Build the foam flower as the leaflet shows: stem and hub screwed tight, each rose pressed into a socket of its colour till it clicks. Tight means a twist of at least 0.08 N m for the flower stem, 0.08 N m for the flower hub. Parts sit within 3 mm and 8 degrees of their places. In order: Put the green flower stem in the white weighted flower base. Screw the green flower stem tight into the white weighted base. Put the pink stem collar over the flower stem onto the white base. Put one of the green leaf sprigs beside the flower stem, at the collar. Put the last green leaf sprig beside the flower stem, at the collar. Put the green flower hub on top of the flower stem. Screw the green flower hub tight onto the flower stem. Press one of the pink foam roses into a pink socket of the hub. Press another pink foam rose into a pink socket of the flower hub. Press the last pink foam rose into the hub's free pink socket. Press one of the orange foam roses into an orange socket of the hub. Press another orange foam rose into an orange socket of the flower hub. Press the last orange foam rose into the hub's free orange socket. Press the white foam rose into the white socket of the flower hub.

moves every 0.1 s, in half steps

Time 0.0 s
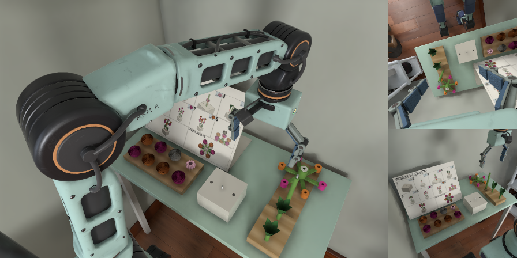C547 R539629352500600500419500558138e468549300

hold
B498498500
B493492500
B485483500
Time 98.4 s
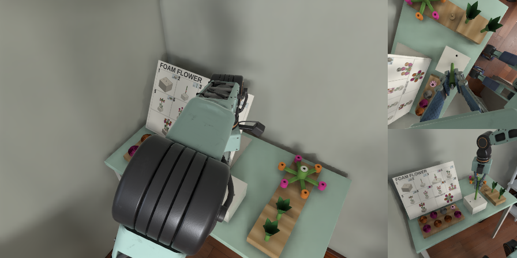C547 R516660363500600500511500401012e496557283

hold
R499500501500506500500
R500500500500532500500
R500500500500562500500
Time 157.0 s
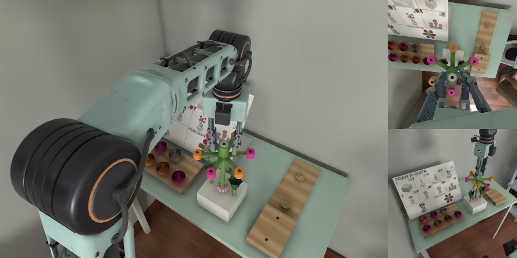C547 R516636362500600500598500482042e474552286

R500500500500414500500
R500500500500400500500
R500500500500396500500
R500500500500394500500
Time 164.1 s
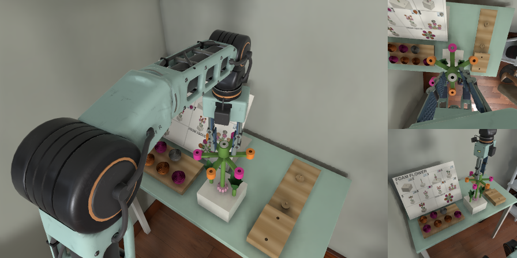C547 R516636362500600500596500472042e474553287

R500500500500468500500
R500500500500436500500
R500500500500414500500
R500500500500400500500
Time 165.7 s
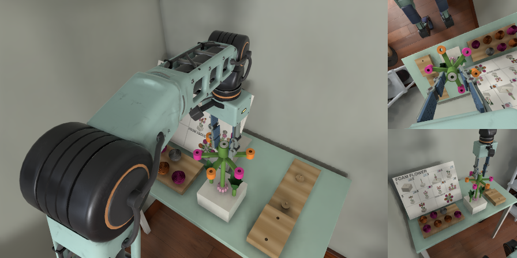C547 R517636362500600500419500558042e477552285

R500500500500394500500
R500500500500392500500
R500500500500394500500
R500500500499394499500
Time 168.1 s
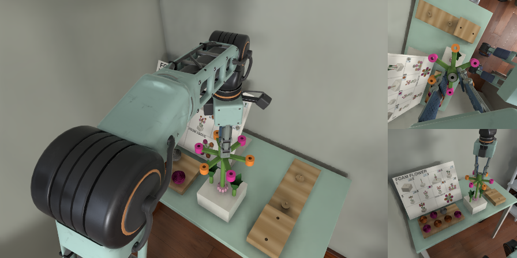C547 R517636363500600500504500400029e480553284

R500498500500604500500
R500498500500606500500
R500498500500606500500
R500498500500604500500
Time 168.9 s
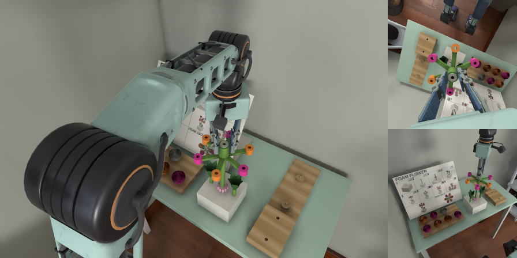C547 R517636362500600499400500507029e478552285

R501498501500606500500
R501498501501604499500
R501498501501604499500
R501498501501606499500
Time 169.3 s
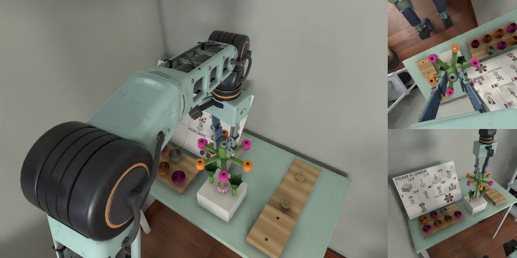C547 R517636362500600499427500569029e477552285

R501498501500606500500
R503498500500606500500
R503498500501606499500
R503498500501606499500
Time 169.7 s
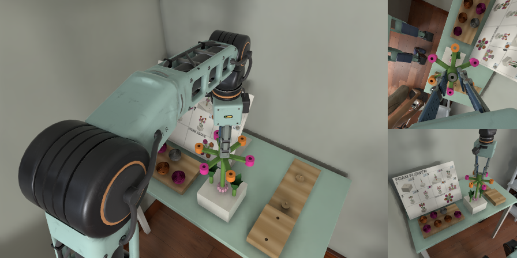C547 R516636362500600500509500600029e476552286

R503498500500606500500
R501498501500604500500
R500498500500606500500
R501498499501606499500
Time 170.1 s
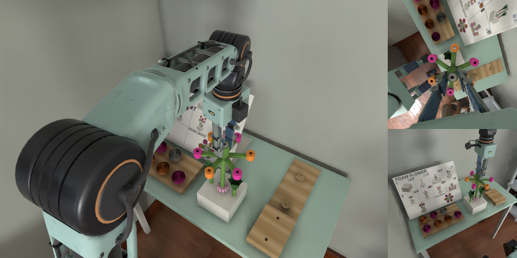C547 R516636362499600500578500563029e475552286

R501498499500604500500
R500498500500602500500
R500498500499592499500
R500498500500576500514
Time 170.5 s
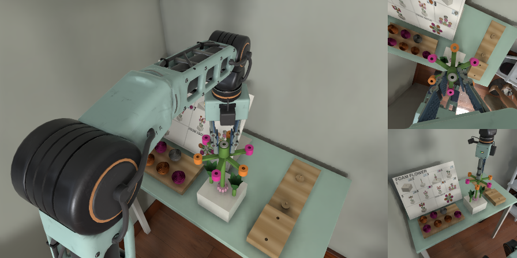C547 R516636362500600500600500493029e474552287

R500498500500544500513
R500498500500516500500
hold
hold
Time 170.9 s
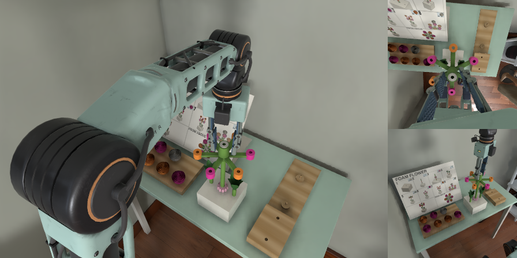C547 R516636363500600500596500472042e474552287

hold
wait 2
R500502500500470500500
R501504499500436500500
R501502499500412500500
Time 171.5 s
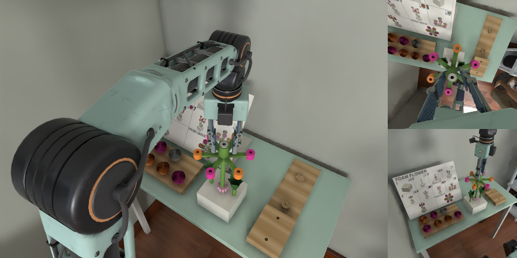C547 R516636362500600500600500495042e474552287

R500500500500400500500
R500500500500394500500
R500500500500394500500
R500500500500394500500
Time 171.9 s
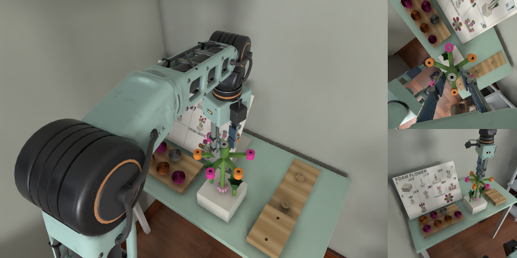C547 R516637362500600500581500559042e475552286

R499500501500396500500
R500500500500394500500
R500500500500394500500
R500500500500394500500
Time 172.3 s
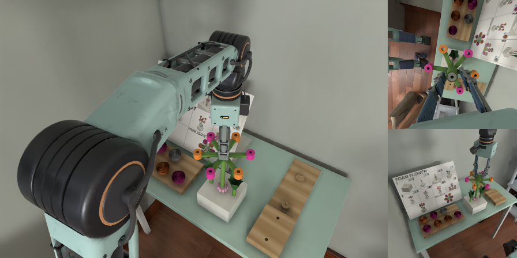C547 R517637362500600500505500600042e476552286

R500500500500394500500
R500498500500394500500
R500498500500396500500
R500500500500394500500
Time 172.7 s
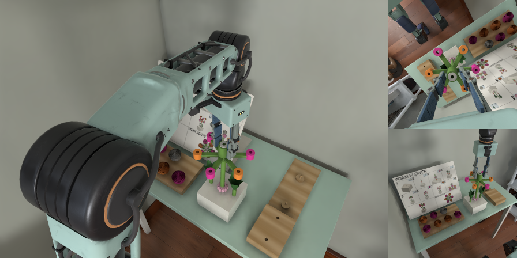C547 R517636362500600500439500579042e477552285

R500500500500394500500
R500500500500394500500
R500500500500396500500
R500500500500396500500
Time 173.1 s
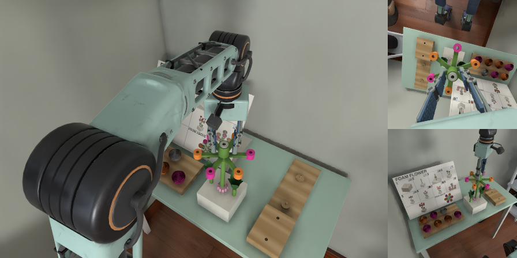C547 R517636362500600500400500502042e478552285

R500500500500394500500
R500500500500394500500
R500500500500394500500
R499500499500396500500
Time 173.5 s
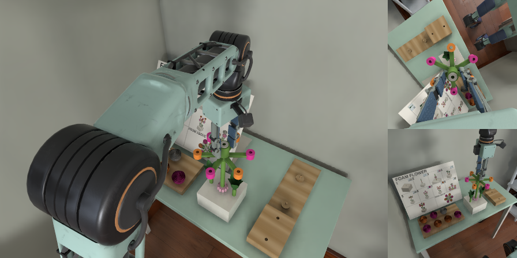C547 R517636363500600500429500430042e479552284

R500500500500396500500
R500500500500394500500
R500500500500394500500
R500500500500408500500
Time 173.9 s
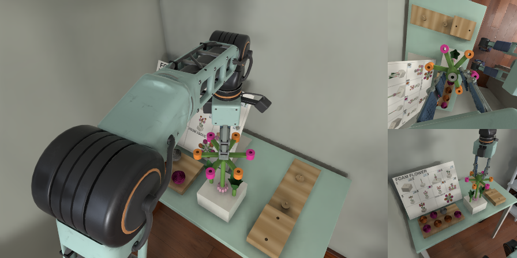C547 R517636363500600500490500400042e480553284

R500500500501424499484
R500500500501456499500
hold
hold
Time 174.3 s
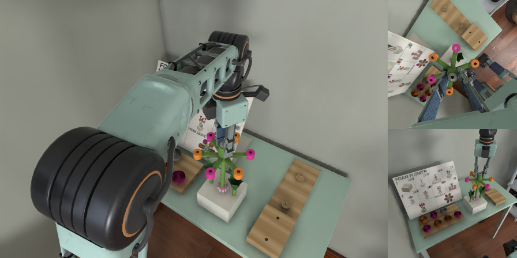C547 R516636363500600500535500406029e480552283

R500500500500506500500
R500502500500532500500
R500502500500562500500
R500502500499586501500
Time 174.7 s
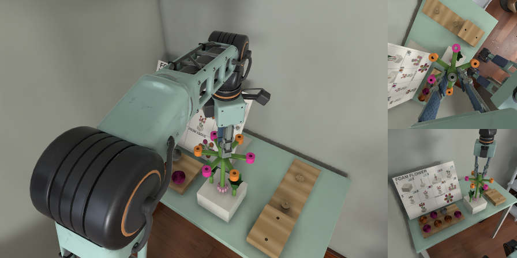C547 R516636363500600500519500402029e480552283

R500502500499600501500
R500502500500606500500
R500502500500606500500
R500502500500606500500
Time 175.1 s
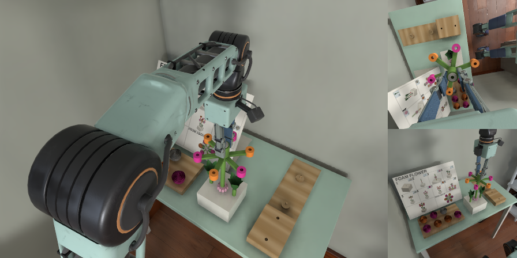C547 R517636363500600500447500415029e479553284

R500502500500606500500
R500502500500606500500
R501502501500608500500
R501502501500608500500
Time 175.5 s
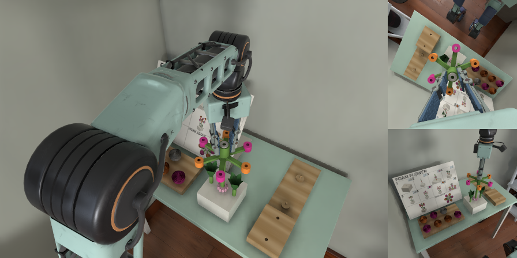C547 R517636362500600500401500489029e478552285

R501502501500608500500
R501502501500606500500
R501500501500606500500
R501500501500606500500
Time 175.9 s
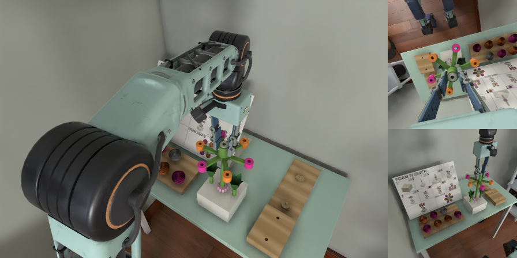C547 R517636362500600500418500557029e477552285

R501500501500606500500
R501500501500606500500
R501500501501608499500
R501500501501608499500
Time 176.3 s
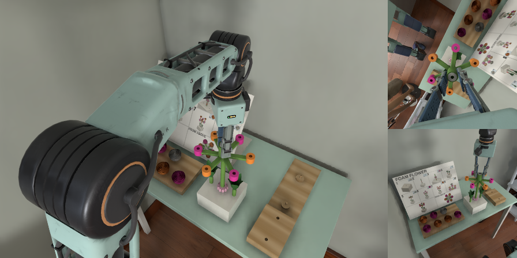C547 R517636362500600500494500600029e476552286

R501500501500606500500
R500500500500606500500
R500500500500604500500
R500500500500592500500
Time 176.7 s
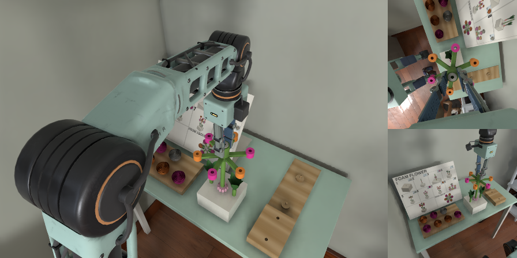C547 R516636362500600500567500574029e475552286

R501500501500580500500
R500500500500570500500
R500500500500562500500
R500500500500568500500
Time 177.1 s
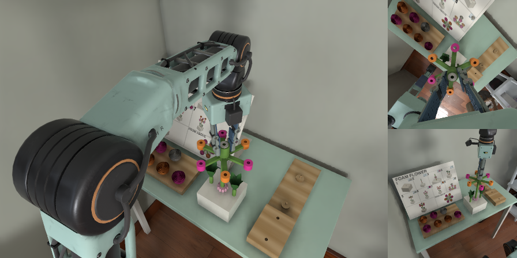C547 R516636362500600500596500529029e474552286

R500500500500574500500
R500500500500570500500
R500500500500558500500
R500500500499536499500
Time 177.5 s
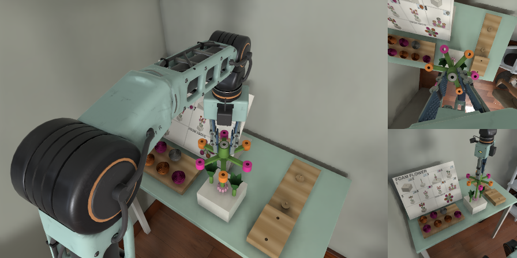C547 R516636362500600500598500480029e474552287

hold
hold
hold
hold
R501500499500502500517
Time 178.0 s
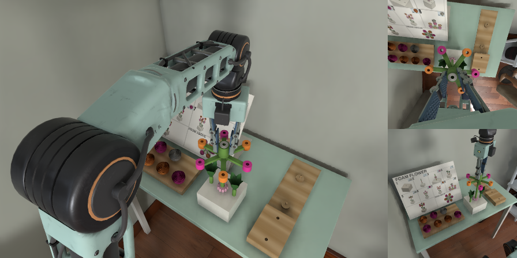C547 R516636362500600500597500474029e474553287

hold
hold
hold
hold
hold
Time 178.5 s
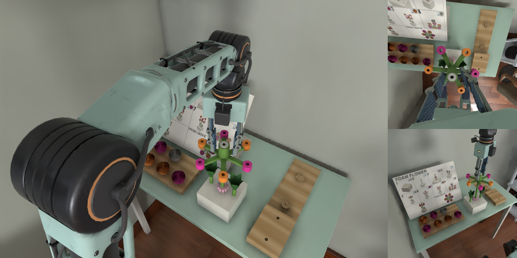C547 R516636362500600500596500473046e474552287

R499488501
R499466501
R486446509497488500505
R460438524493466502500
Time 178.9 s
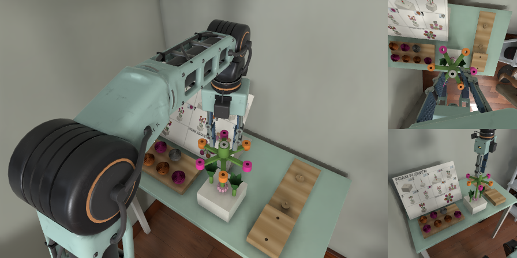C547 R515630363500600499597500477049e473552287

R433460542486450501500
R413498554480442501500
R406536558480440498504
R407558557483438498500
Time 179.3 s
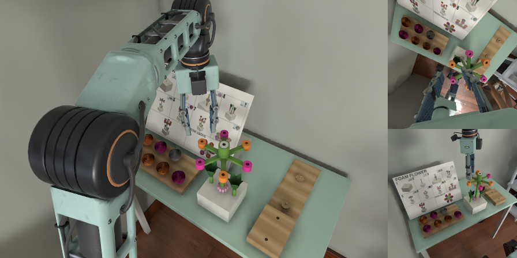C547 R501626372502599489599500512053e472556298

R416576546491438498504e490520545
R430592537499438501500e490512523
R446602522504442504500e493502507
R461612511512444508500e498496496
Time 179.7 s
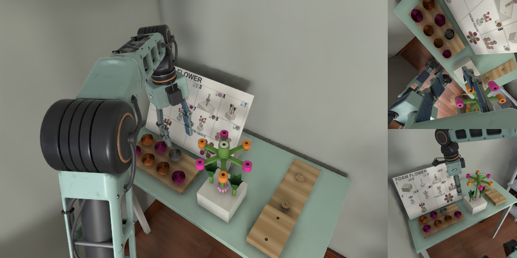C547 R483647381510599486580500560059e469560305

R477618499515450513500
R488620489515460516500
R495614488512476513506
R501598490510490509500
